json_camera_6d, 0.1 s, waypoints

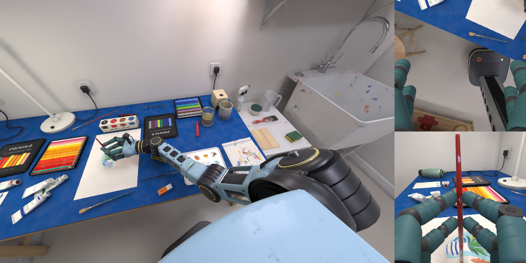R -400 77 586, -100 6 -5, -7 -75 65, 3, tips 19 -10 130, 19 9 130, -19 10 131, -19 -10 131. L -502 78 208, 0 66 75, 83 -42 37, 112, tips 19 66 131, 19 -66 131, -19 -66 131, -19 66 131. Base. Head -34 49. Camera 613, 0 -66 -75
{"right": {"position": [-0.400, 0.077, 0.586], "rotation": [0.000, -0.656, -0.754, -0.075, -0.752, 0.655], "gripper": 0.003, "thumb": [0.019, -0.010, 0.130], "index": [0.019, 0.009, 0.130], "middle": [-0.019, 0.010, 0.131], "ring": [-0.019, -0.010, 0.131]}, "left": {"position": [-0.502, 0.078, 0.208], "rotation": [-0.564, -0.622, 0.544, 0.826, -0.424, 0.371], "gripper": 0.112, "thumb": [0.019, 0.066, 0.131], "index": [0.019, -0.066, 0.131], "middle": [-0.019, -0.066, 0.131], "ring": [-0.019, 0.066, 0.131]}, "base": [0.000, 0.000, 0.000], "head": [-0.599, 0.852]}

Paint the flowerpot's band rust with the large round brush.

{"right": {"position": [-0.396, 0.077, 0.586], "rotation": [0.003, -0.657, -0.754, -0.068, -0.752, 0.655], "gripper": 0.000, "thumb": [0.019, -0.008, 0.129], "index": [0.019, 0.005, 0.129], "middle": [-0.019, 0.005, 0.129], "ring": [-0.019, -0.006, 0.129]}, "left": {"position": [-0.502, 0.077, 0.208], "rotation": [-0.564, -0.623, 0.543, 0.826, -0.424, 0.372], "gripper": 0.112, "thumb": [0.019, 0.066, 0.131], "index": [0.019, -0.066, 0.131], "middle": [-0.019, -0.066, 0.131], "ring": [-0.019, 0.066, 0.131]}, "base": [0.000, 0.000, 0.000], "head": [-0.594, 0.852]}
